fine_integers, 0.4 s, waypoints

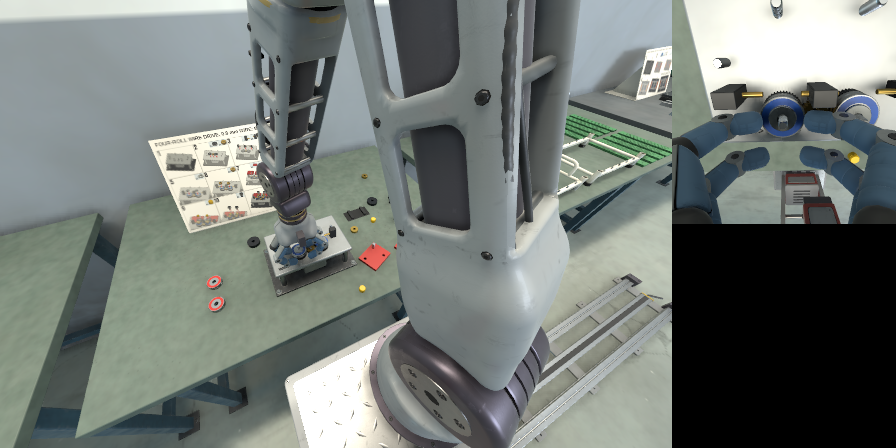R 611 105 101, 1 0 -100, 1 -100 0, 33, tips 18 -25 131, 18 24 130, -18 22 131, -18 -22 130. Base. Head -24 48. Camera 268 158 593, 61 -27 -74, -41 -91 0
61089,10522,10131,-31401,-118,-145,3340,1836,-2493,13080,1842,2447,13022,-1842,2182,13084,-1842,-2159,13050,0,0,0,-4205,8363

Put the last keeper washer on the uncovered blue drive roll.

61078,10516,10945,-31409,-120,-131,3055,1835,-2414,13099,1842,2313,13028,-1842,2199,13080,-1842,-2105,13015,3,-10,3,-4229,8363
